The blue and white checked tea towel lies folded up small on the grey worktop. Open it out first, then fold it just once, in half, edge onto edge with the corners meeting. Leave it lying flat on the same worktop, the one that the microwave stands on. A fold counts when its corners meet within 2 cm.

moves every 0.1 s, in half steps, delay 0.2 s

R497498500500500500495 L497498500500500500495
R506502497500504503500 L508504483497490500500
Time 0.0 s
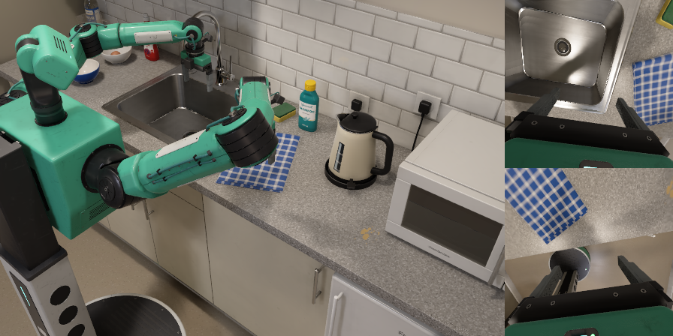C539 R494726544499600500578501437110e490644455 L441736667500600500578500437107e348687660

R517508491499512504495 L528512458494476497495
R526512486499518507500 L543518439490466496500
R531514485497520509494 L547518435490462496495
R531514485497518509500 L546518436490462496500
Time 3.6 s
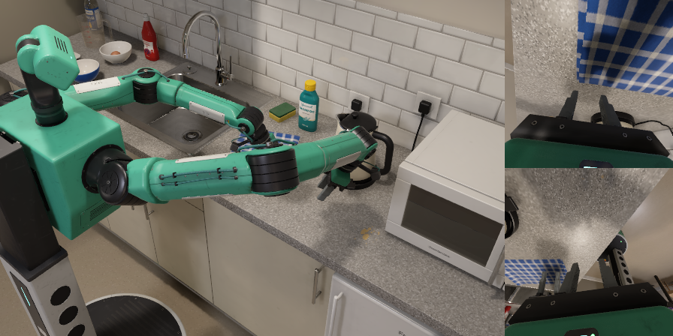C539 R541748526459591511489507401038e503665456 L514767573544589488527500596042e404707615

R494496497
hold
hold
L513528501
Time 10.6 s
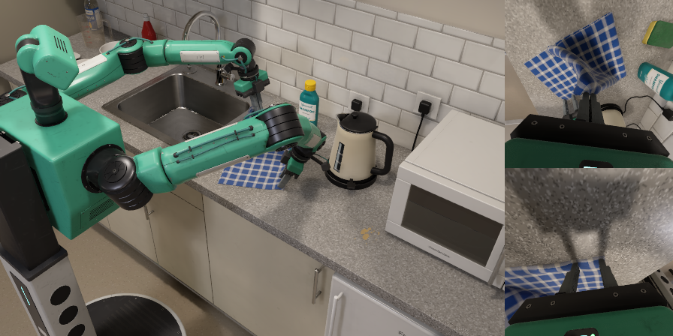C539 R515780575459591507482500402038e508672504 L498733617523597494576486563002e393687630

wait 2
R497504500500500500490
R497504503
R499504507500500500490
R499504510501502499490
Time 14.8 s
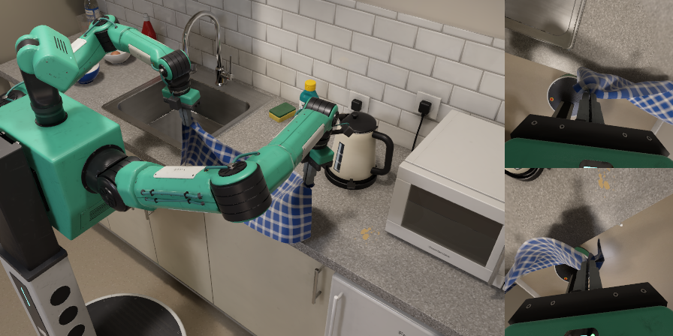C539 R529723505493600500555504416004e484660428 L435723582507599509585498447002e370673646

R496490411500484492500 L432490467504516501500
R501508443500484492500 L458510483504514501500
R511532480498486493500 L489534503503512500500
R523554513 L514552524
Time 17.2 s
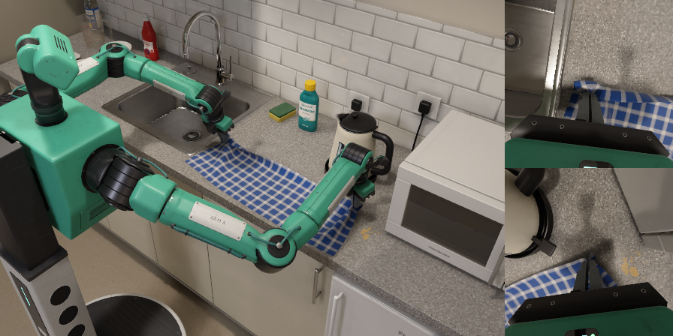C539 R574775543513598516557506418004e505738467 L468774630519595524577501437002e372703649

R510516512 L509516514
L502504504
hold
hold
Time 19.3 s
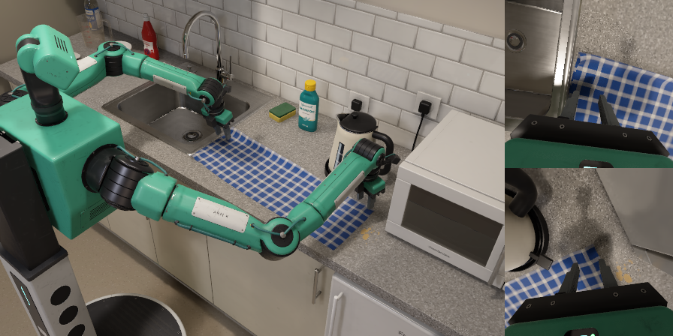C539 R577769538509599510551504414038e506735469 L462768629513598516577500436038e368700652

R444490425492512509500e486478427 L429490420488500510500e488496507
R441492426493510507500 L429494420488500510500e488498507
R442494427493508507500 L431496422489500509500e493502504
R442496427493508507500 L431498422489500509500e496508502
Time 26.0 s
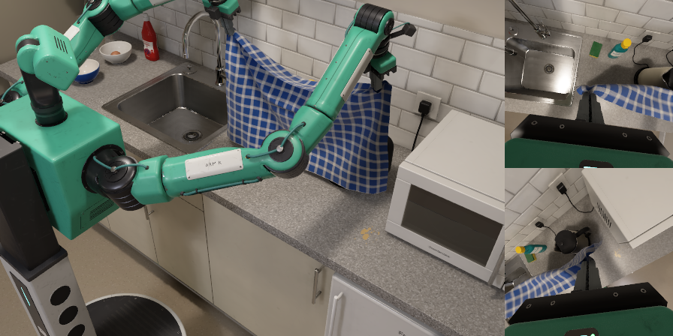C539 R577668549521594526546514412002e510672484 L476668638522594526577500436002e377651629

hold
R496498499
L494498500
hold
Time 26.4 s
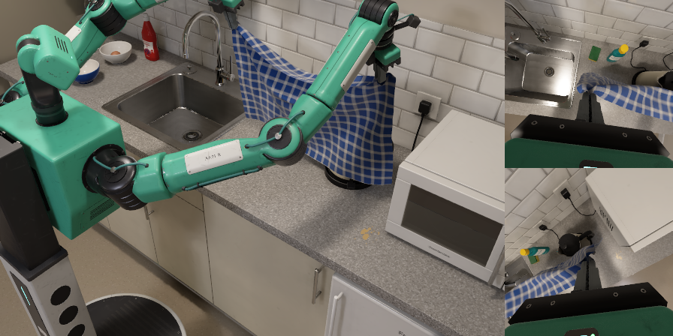C539 R578666550522594526546514412002e509670487 L477666639522594526577500436002e379651627

hold
R494498503 L496498502
R494498503 L496498502
hold
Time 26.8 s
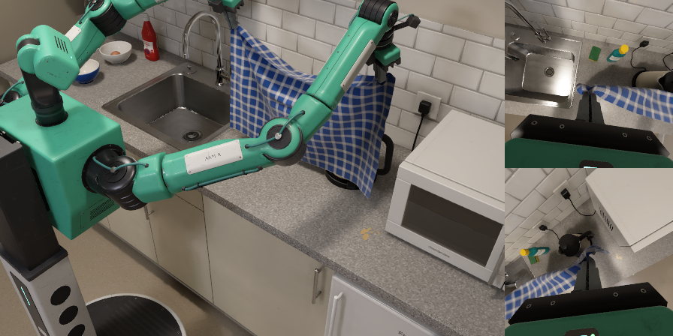C539 R578666550522594526546514412002e509670487 L477666640522594526577500436002e379651627

hold
hold
hold
hold
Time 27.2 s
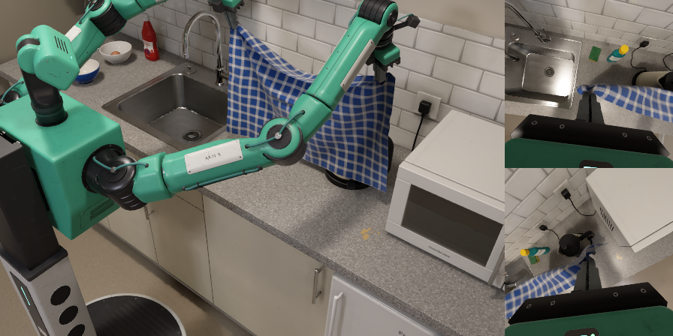C539 R578666551522594526546514412002e509670487 L477666640522594526577500436002e379651627

R488512489 L485514489
R479528478 L477530478
R472538468 L471540470
R468542464 L466544466
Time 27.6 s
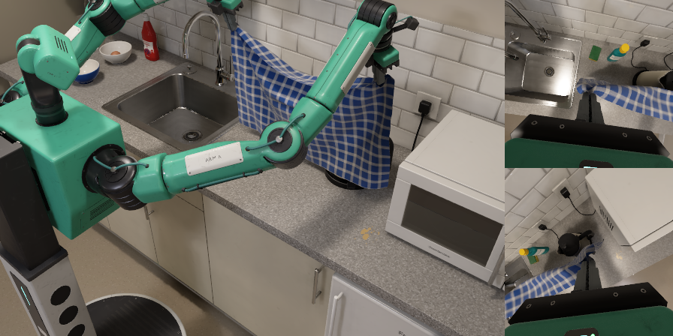C539 R577670549522594526546514412002e510674482 L475670638522594527577500436002e376652630

R465546462 L463548463
R462550462499500501500 L462550462499498501500
R456560453496500504500 L456560453495500506500
R449568441493500507500 L449570444490500507500
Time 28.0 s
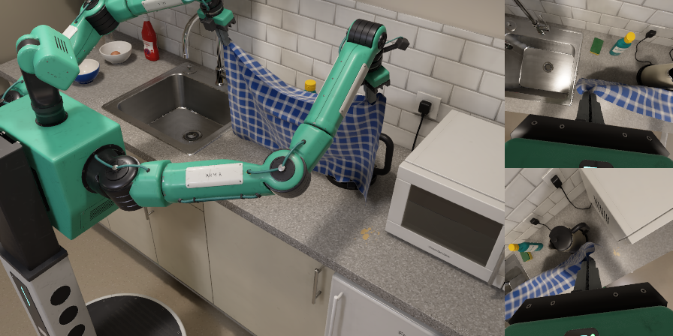C539 R569682540522594525546513412002e511683468 L468682629521594526577500437002e370655637

R444572434490500507500 L444574437490500507500
R441572434490500507500 L441574434490500507500
R441572437492500509500 L440572435489500509500
R444572437492500509500 L441572437489500509500
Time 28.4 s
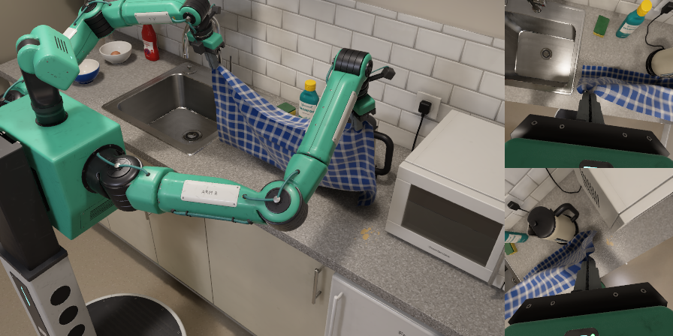C539 R559696528518596520545510411002e507692450 L459696617517596521577500436002e366661644

R447574439492498509500 L441574437492500509500
R449572444492498509500 L443572435493500507500
R450572442492500509500 L441572434492500506500e502528510
R450570442492500506500 L441570434490500507500e503526508
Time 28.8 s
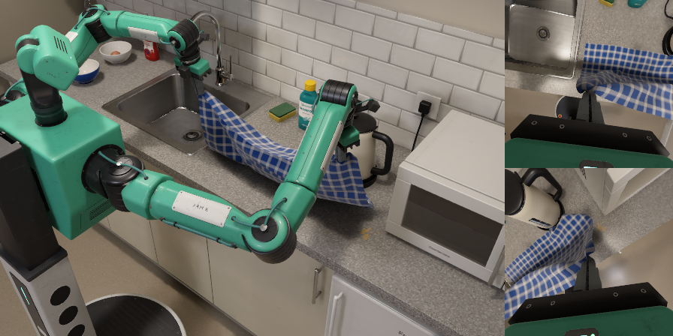C539 R549712515512598514545507411002e499698434 L447712603512598515577500436002e364668648

R450568445492500506500 L441570434490500507500
R452570446493500507500 L441570434492500506500
R452572446493500507500 L441572437492500506500
R453572445492500506500e456506453 L443572438493500507500
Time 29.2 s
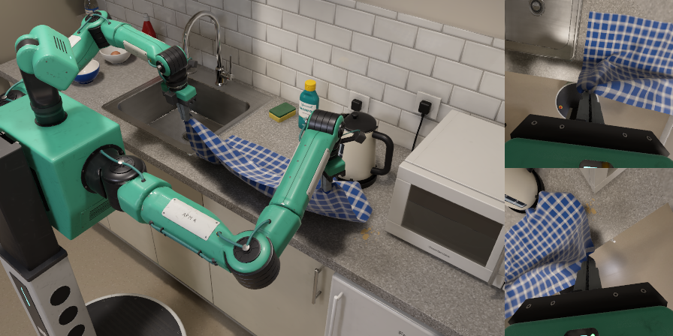C539 R538730501507599508545504411002e490699421 L434730587507599508577500436002e365674649

R453566448492500506500e458506458 L446568441493500507500
R456562451e458502460 L453564445
R459558453497500503500e453498459 L456558451496498502500
R459558453497500503500 L455560452496500502500
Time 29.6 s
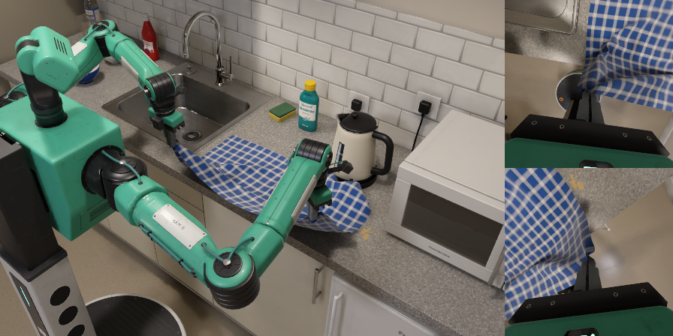C539 R528745490503600503545501411002e479700411 L424744575503600504577500436002e369682649

R459558453497500503500 L456558453497500503500
R459558453 L459560453497500503500
R459558453499500501500 L460558455
R459560453497500503500e457498473 L459560453497500500500
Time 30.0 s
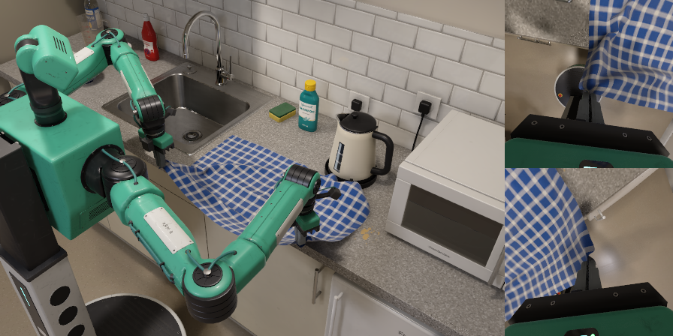C539 R520758480502600502545501410002e469698403 L415757565501600502577500437002e375689647

R460560455496500502500 L459560456496500502500
R462554459 L463556460
R474532473499500501500 L475534477499500501500
L490510490
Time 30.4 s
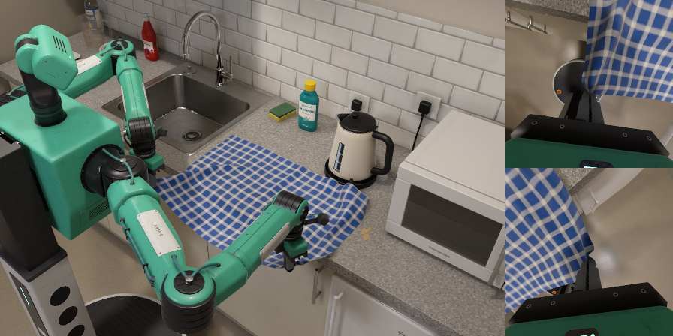C539 R513769472501600500545500410002e459697397 L409769557500600500577500436002e381698643

hold
R499498501
hold
L497498500
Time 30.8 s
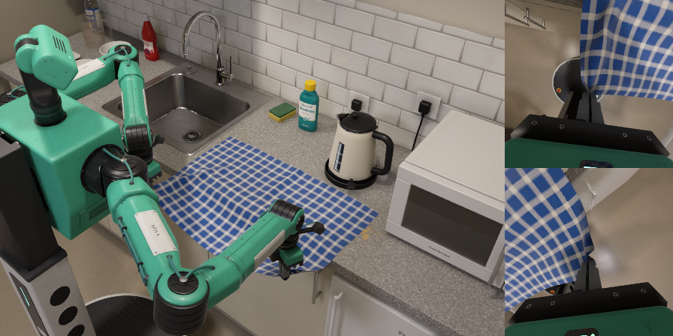C539 R512770471500600500544500410002e458697397 L408770555500600500577500436002e381699643

R499496499
R500496497 L499498499
R499498499
hold
hold
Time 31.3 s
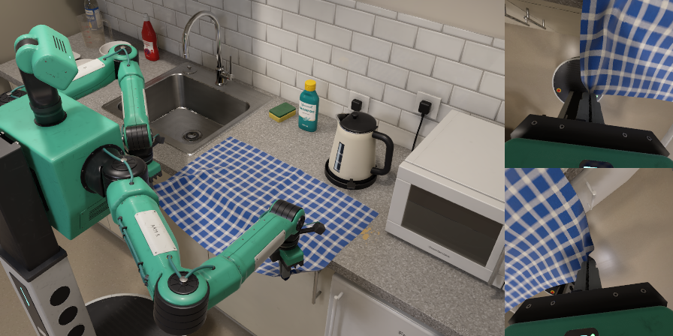C539 R513770470500600500544500410002e458697397 L408770555500600500577500436002e382699642

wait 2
R506454511 L506456511
R513412521 L515414522
R516392526e526512513 L518394528
R516392526 L516396526
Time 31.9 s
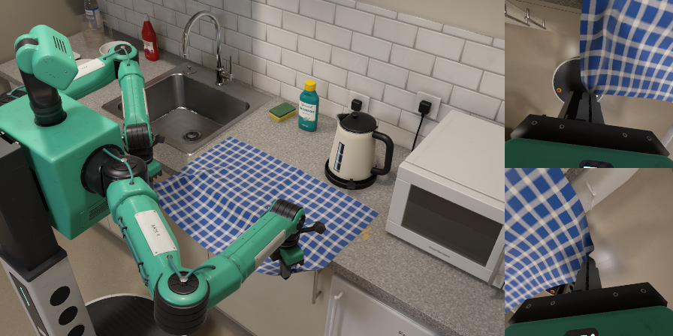C539 R514762472500600500545500410002e460696397 L410761557500600500577500437002e379693644

R518392525 L518394525
R518392522e545506525 L518394522e476436502
R515392522e548510531 L516394521
R513390521e549496532 L513394521e486466498
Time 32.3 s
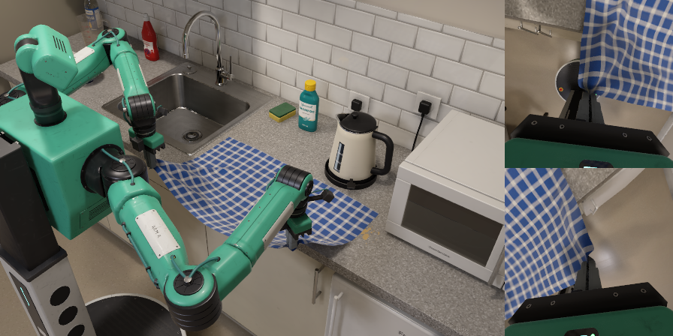C539 R518742477500600500545500410002e467698401 L414742562500600500577500437002e373680646

R512390519e548478534 L513394521e481452496
R510396518e545472537 L512398519
R506416514e535480527 L507416512
R502436507e526482525 L502438507
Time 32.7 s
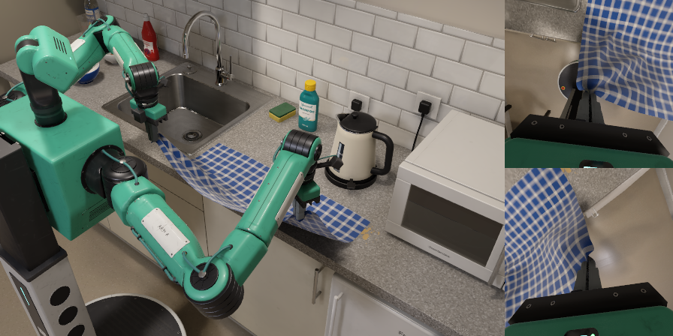C539 R522720482500600500545500411002e476696408 L417719567500600500577500436002e369669646

R502446504e516472518 L503450506
R502450504e509466511 L503450506
R500444506e503454508 L500446506
R500440506e500442511 L500442506
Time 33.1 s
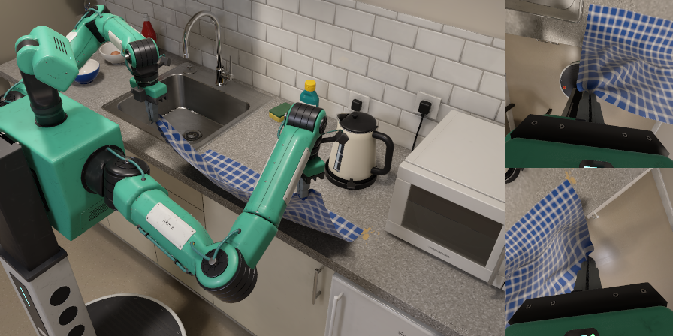C539 R524705483500600500545500410002e480690412 L419704569500600500577500436002e367664644

R500438506e499442513 L500440506
R500434506e498440514 L502434504e484452482
R502422507e486418517 L504422507e474430475
R505410510e470384524 L506410511e464420469
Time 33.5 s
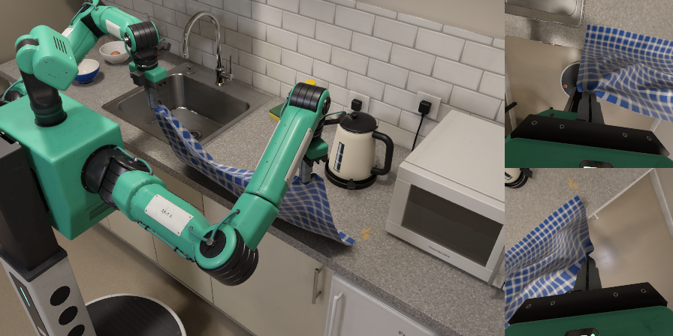C539 R524694485500600499545499410002e479677414 L420693570500600500577500436002e364656642

R512416522e471378536 L512420522e475440474
R521442536e492412544 L521446533e482462481
R531496543e514464538 L531498540e488482492
R535546541e528502526 L535546541e499510507
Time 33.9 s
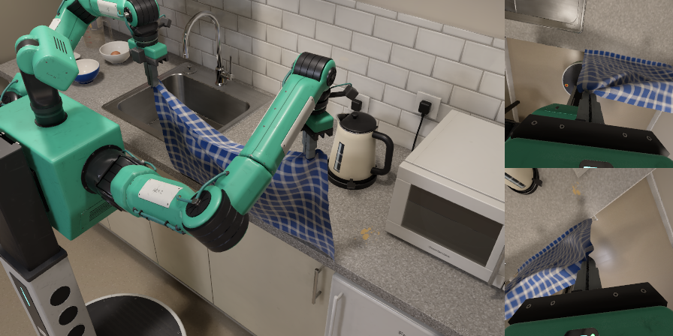C539 R527676489500600499544499410002e475655421 L423676574500600500577500437002e358643637

R538570541e533514523 L538570541e512534519
R540572545e535510530 L540572545e516544524
R541568552e537502540 L540570554e518546522
R544566561e540494551 L544568561e519548521
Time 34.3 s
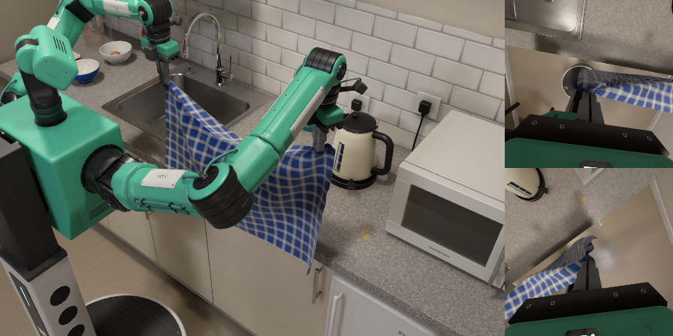C539 R536689499500600499544499410002e481655427 L432688584500600500577500436002e359648640

R550564566e540488562 L549566565e520546516
R553564566 L552564565
R555560568 L555560568
R556554569 L556556569
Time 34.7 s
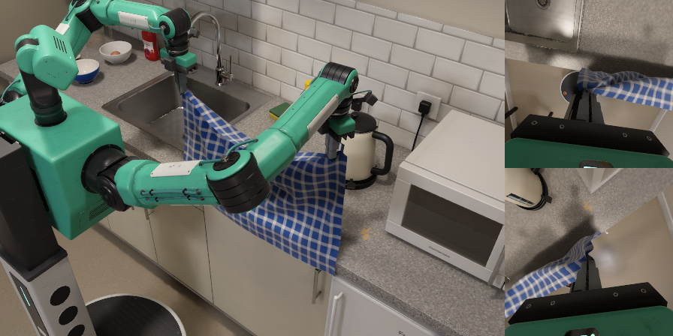C539 R546701511500600499544499410002e489653440 L441701596500600499577500437002e363658644

R556550569 L557552570
R556548572501498499500 L557550570
R556546572 L559546574e535534492
R556542572501500499500 L560542573e538530486
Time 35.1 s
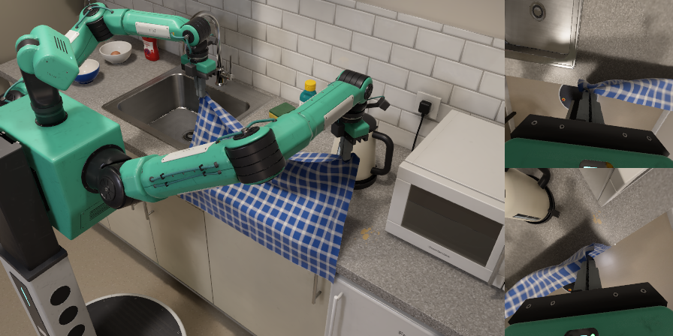C539 R560715527500600499545499411002e497652459 L455715613500600499577500437002e368668645

R557532570 L559534572
R555522568 L556524569
R546512559 L549512559
R538504550 L540504548
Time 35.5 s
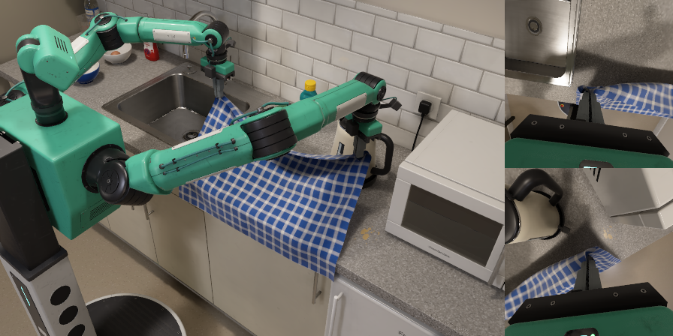C539 R571723541499600499545499410002e503655480 L467722627500600500577500436002e376674642

R534498543 L534500543
R531498540501500499500 L531500540
R518498528 L521500525
L506498508
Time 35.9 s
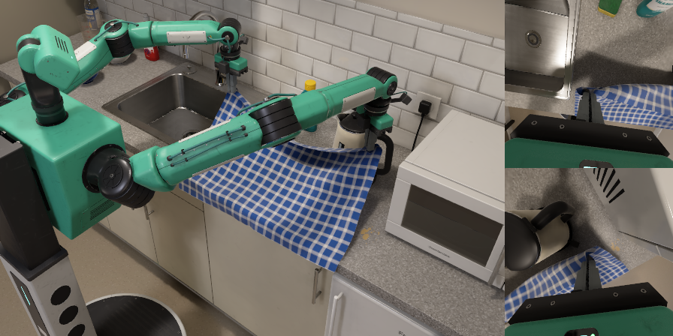C539 R581724553500600499545500411002e505661496 L476724639500600500577500436002e383677637

R496494499
hold
hold
hold
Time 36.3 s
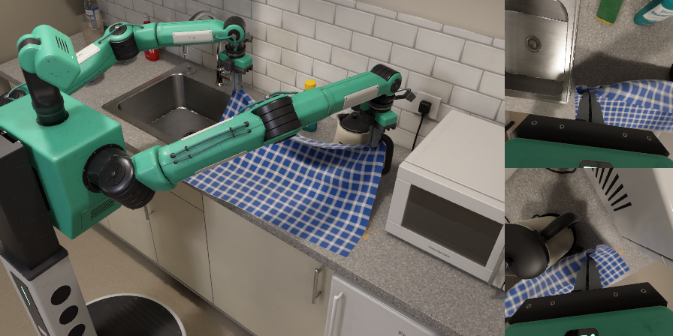C539 R582724554500600500545500411002e506662498 L478724640500600500577500436002e384677636

hold
hold
hold
hold
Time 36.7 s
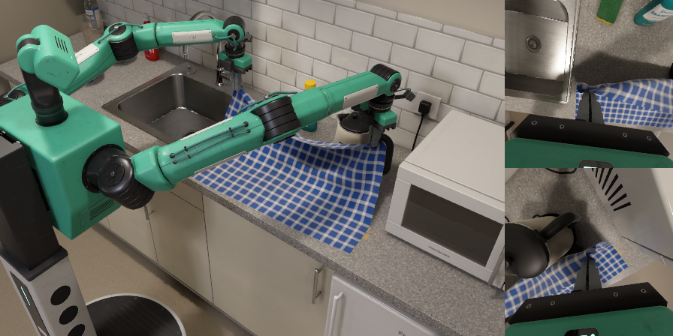C539 R582725554500600500545500411002e506662498 L478724640500600500577500437002e384677636

hold
hold
hold
R516516480 L508516486
R533534459 L519534471
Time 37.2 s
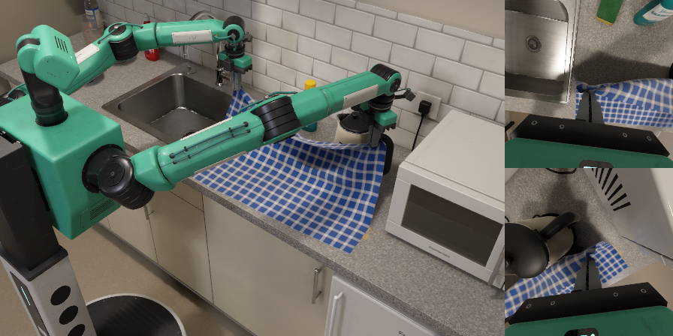C539 R582724554500600500545500410002e506662498 L478724640500600500577500437002e384677636

R531554449 L516554463
R514562453 L500562462
R486562457 L473564453500500500500
R463556457499500499500 L450560445
